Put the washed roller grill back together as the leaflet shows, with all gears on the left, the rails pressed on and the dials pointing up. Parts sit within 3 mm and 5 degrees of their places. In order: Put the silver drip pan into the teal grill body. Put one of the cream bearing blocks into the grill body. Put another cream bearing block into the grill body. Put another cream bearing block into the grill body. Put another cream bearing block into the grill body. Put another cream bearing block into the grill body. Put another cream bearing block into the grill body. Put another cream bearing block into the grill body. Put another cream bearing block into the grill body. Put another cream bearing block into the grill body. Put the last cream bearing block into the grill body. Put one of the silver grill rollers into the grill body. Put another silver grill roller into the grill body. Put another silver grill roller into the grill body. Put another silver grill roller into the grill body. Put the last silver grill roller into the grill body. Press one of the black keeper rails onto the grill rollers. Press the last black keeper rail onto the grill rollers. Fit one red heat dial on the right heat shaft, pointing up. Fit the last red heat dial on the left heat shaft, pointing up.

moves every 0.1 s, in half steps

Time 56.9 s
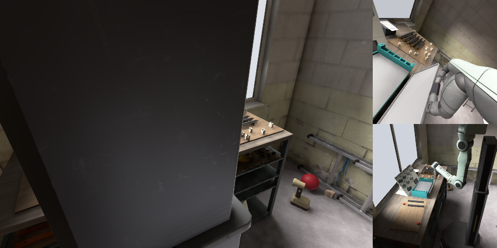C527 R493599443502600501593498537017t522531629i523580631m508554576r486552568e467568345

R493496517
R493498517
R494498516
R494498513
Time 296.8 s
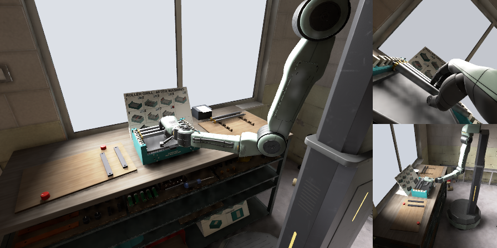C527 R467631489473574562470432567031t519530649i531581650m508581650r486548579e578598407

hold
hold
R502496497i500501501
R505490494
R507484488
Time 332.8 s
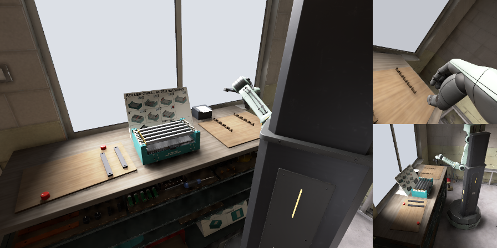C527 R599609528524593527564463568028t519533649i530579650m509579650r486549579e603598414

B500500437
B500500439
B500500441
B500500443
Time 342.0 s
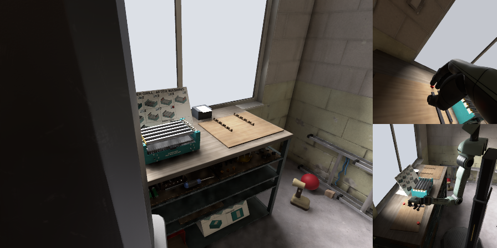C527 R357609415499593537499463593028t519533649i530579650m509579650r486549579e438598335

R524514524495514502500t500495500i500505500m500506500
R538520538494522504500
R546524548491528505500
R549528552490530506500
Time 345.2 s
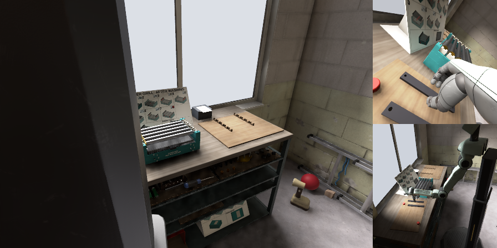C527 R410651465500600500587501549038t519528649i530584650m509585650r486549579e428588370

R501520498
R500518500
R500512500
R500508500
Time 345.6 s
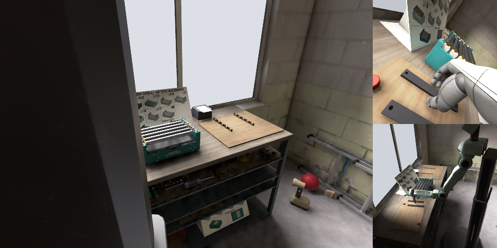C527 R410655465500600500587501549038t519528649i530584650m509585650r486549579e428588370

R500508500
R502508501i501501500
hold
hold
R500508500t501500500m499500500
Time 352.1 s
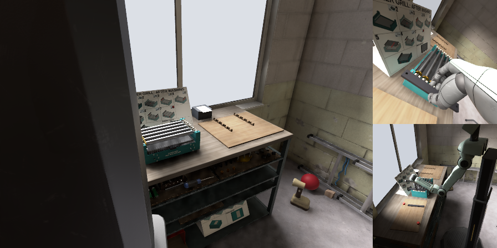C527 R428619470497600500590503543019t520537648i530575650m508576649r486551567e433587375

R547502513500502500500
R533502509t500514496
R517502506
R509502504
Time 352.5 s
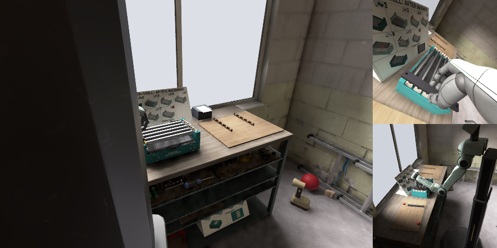C527 R435620472496600500590503543019t519538648i530575650m508576649r486551567e436587376

R505500503
hold
R502500501
hold
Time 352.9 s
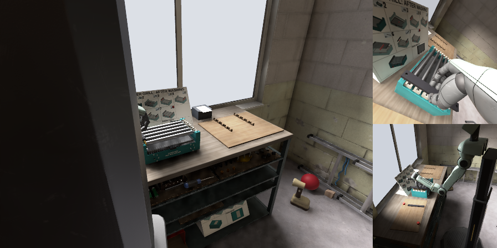C527 R436620473497600500590503543019t519538648i530575650m508576649r486551567e437587376

hold
hold
hold
R499502497502502501500
R498506499
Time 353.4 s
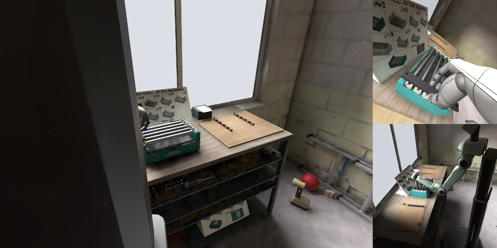C527 R436620473496600501591503542019t519538648i530575650m508576649r486551567e437587376

R498508499500502500500
R498510499
R498512499
R498512499500502500500
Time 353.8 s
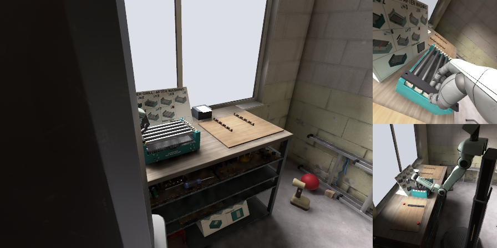C527 R436623473497600501591503541019t519538648i530575650m508576649r486551567e437587376

R500508500
R503506499
R501506498
R498504499
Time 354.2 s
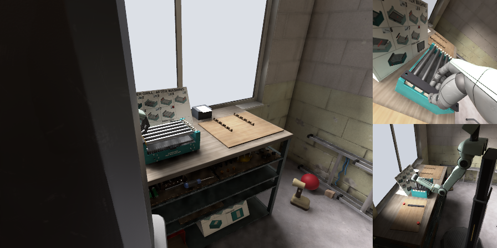C527 R436624472497600501591503540019t519538648i530575650m508576649r486551567e437587375

Rt502513496
hold
hold
R501500503
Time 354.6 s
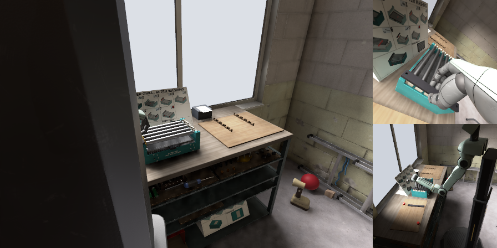C527 R436624472497600501591503540019t520537648i530575650m508576649r486551567e437587375

R500500504498500499500
R501502503
R500504500
hold
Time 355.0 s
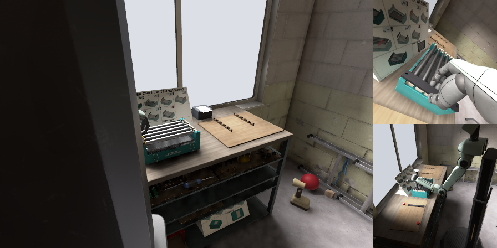C527 R436625473497600500592503540019t520537648i530575650m508576649r486551567e436587376

R500504500
hold
R500506500
hold
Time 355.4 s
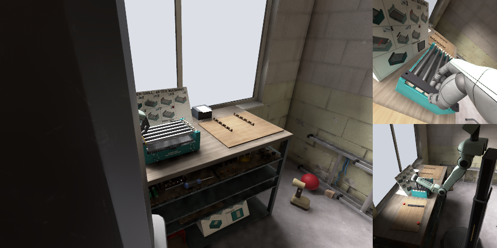C527 R436626473497600500591503540019t519537648i530575650m508576649r486551567e437587376

hold
hold
hold
R500502500
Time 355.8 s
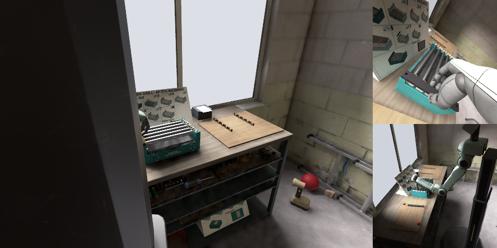C527 R436626473497600500591503540019t519537648i530575650m508576649r486551567e437587376

R500504500
R500504500
R498508499
hold
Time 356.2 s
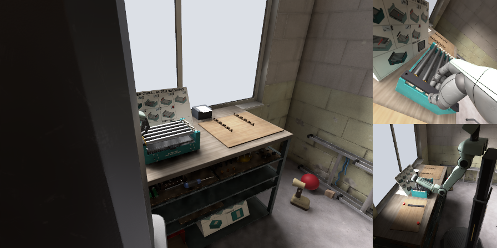C527 R436626473497600501592502540019t519537648i530575649m508576649r486551567e437587375

R498510499
hold
hold
R498514499t503522494i499489497m500491497r500500501
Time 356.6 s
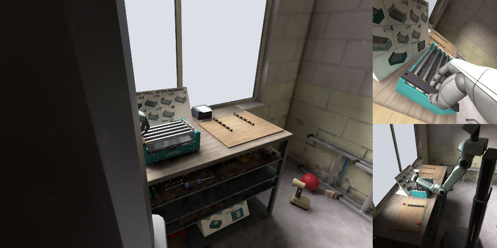C527 R436626473497600501592502540019t519537648i530575649m508576649r486551567e437587375

R499516497t504530489i498485495m500487495
R499516497i498485495
R500518500t504531488i498484494m499486494
R500520500m499486495r500500499
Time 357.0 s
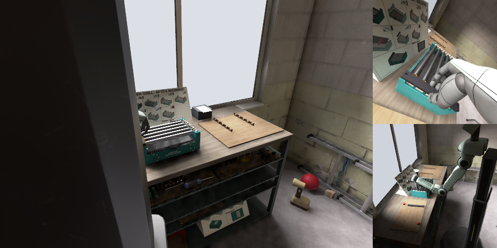C527 R436627473497600501592502540017t519538648i530574649m508575649r486551568e437587375

Rt505531488i498484495m499487495
R498522499
hold
R497524501
hold
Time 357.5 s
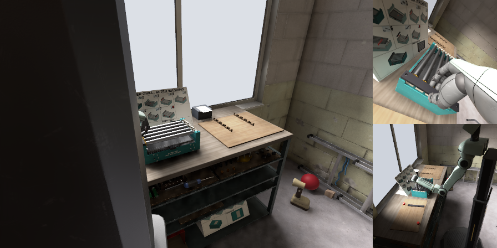C527 R436627473497600502592502540017t519538648i531574649m508574649r486551567e437587375

hold
R498518499t504526491i498488496m500489496
R498512499t503523493i498490497m500490497
R498508499t503520494m500491497
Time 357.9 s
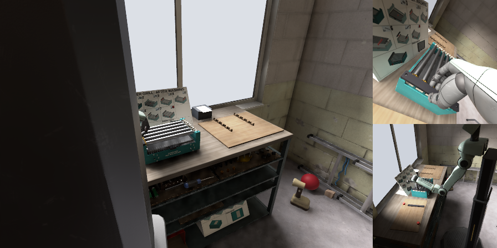C527 R436626473497600501592502540018t519538648i531574649m508575649r486551567e437587375

R498504499t503519494i499491497m500492497
R498502499t502517495i499492498
Rt502516495m500493497
Rt502515496i499492498
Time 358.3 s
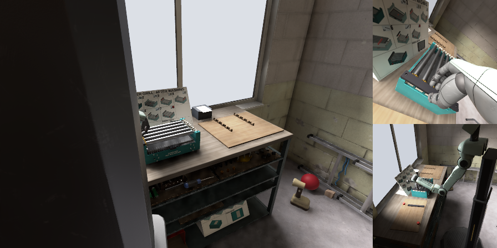C527 R436626473497600500592503540018t519538648i531575650m508575649r486551567e437587375

Ri499492498
Rt501511497i499494498m499494498
Rt500504499i500498499m500498499
Rt500499500i500501500m500501500
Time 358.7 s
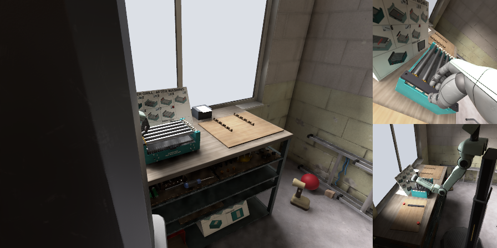C527 R436626473497600500592503540019t519537648i531575650m508576650r486551567e437587375

hold
R499504502t500499500i500501500m500501500
Rm500501500
Rt500497500i500503500m500503500
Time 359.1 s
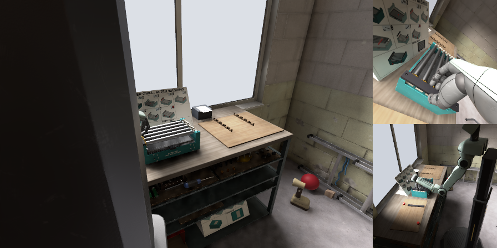C527 R436626473497600500592503540022t519536648i531576650m508577649r486551567e437587376

Rt500494500i500507500m500507501r500499504
Ri500507500m500508501r500497507
Ri499506500m500508501r500497508
Ri500501500m500508502r500499507
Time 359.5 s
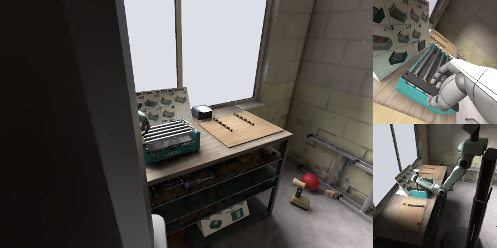C527 R436626473497600500592503540033t519530648i531584650m508581649r486548574e436587376

Ri500499500r500500505
R500502500i500498500
R500496500r500500502
R500490500
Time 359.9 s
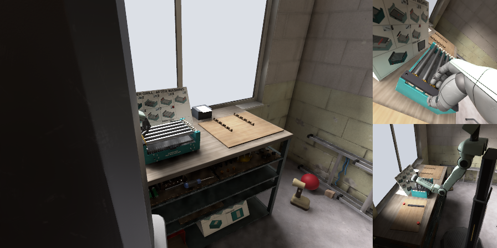C527 R436626473497600500592503540035t519530648i531582650m508586650r486548579e436587376

R500482500m500498500
R500478500m500496499
R500484500
Rm500498500
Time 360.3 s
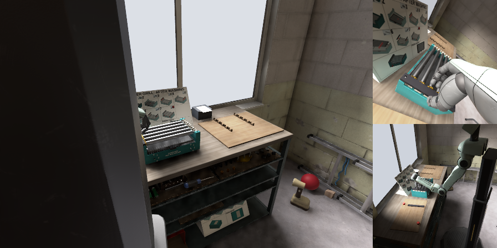C527 R436622473497600500591503540034t519530648i530582650m508583650r486548580e436587376

hold
hold
R507500490t501503500i500497500m500497500
R514500476t501504500i500496500m500495500
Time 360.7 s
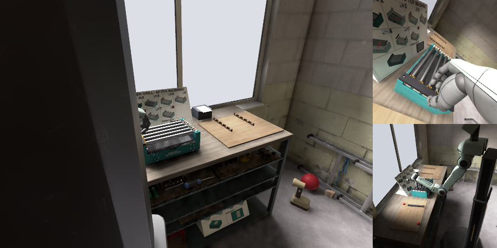C527 R437622471497600500591503540030t519531648i530580650m508581650r486548580e437587376

R520500463500498500500t500504500i500496500m500495500
R523498456499498497500t500504500i500496500m500495500
R523500451t500503500i500496500m500495500
R523502451499500497500t500503500i500496500m500495500
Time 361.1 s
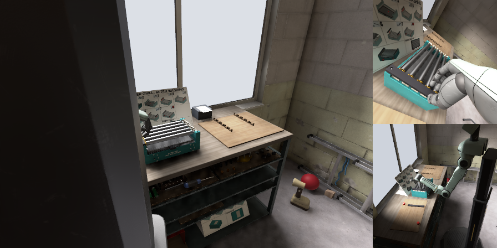C527 R442622461498600500591502541020t520536648i531575650m508574650r486548580e440591367

R526502450499498497500t500503500i500496500m500494500
R525498452t500504500i500496500m500494500
R516500466t500504500i500496500m500494500
R508506484t500504500i500495500m500494499
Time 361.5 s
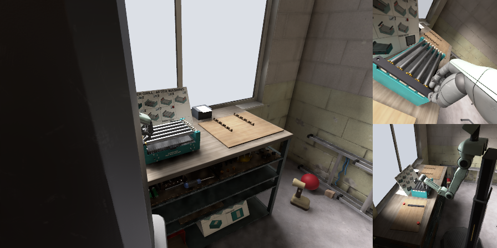C527 R446622452499600500591501542009t520540649i531570650m508567650r486548580e443595358

R502508496t500504500i500495500m500494499
R500508500t500504500i500495500m500496500
Rt500504500i500495500
Rt500504500i500496500
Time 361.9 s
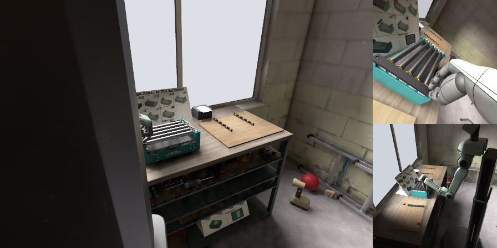C527 R446623452499600500591501542000t520545649i531564650m508562650r486548580e443595357

Rt500504500i500497500
Rt500504500
Rt500503499i500497499m500498499
R500506500t501512496i498493498m500494497r500501497
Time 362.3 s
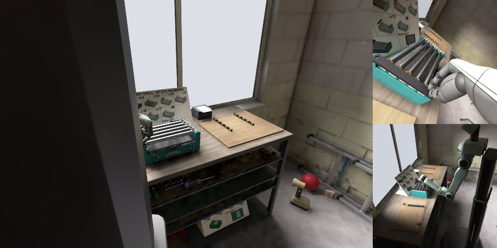C527 R446623452499600500591501542000t520549648i531561650m508561650r486548580e443595357

R500510500t502520492i497490496m499490495r500500496
R500510500t502523490i497489495m499489494
R500510500r500500497
R500512500r500500497
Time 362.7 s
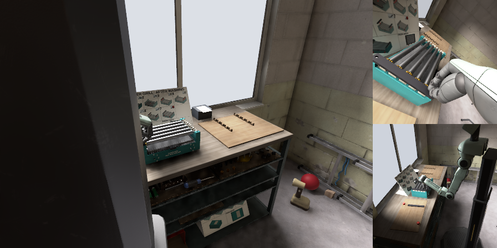C527 R447624452499600500591501542000t520551648i530560649m509559649r486549575e444595357

R498516499498500499500m498491495r500500497
R498518499r500501497
R498522499r500501497
R498524499r500501497
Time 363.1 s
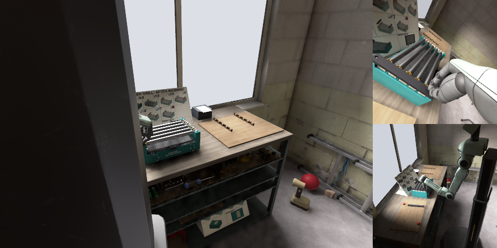C527 R447624452500600501591500542000t520551647i530560649m509559649r486550571e443595357

R498528499r500501497
hold
Rr500501498
Rr500501499
Rr500501499
hold
R496524500
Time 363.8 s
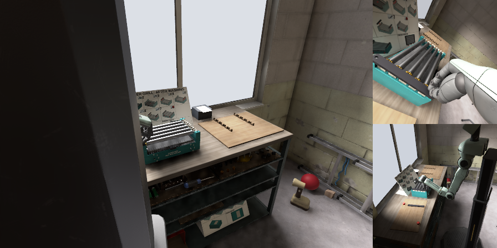C527 R447624452499600501591500542000t520551647i530560649m509559649r486552567e444595357

R496518500
R496512500
R496504500
R495496502
